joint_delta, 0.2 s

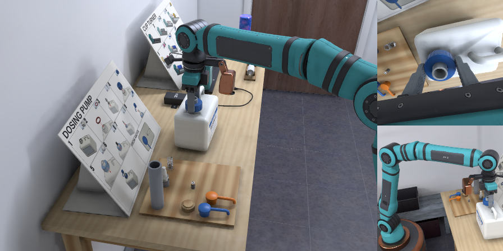R joints 15 15 81 1 84 151, 792 -194 160, 0 1 -100, 24 -97 -1, 55. Camera 297 756 815, 39 -72 -57, -88 -47 -1

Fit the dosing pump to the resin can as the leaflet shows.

R500500500500500500512
